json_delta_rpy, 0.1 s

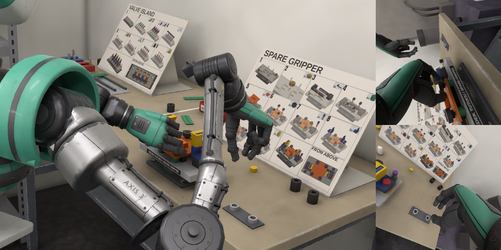R 364 -443 154, 0 0 -100, 87 -50 0, 19, tips 15 30 124, 24 64 125, 6 64 125, -10 40 66, -22 39 59. L 448 -252 88, 76 -38 -53, 42 91 -5, 20, tips 15 -23 124, 16 -71 126, 7 -44 73, -10 -40 64, -21 -39 58. Base. Camera -583 -725 593, 85 37 -36, 42 -91 6

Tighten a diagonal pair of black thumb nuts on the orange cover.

{}
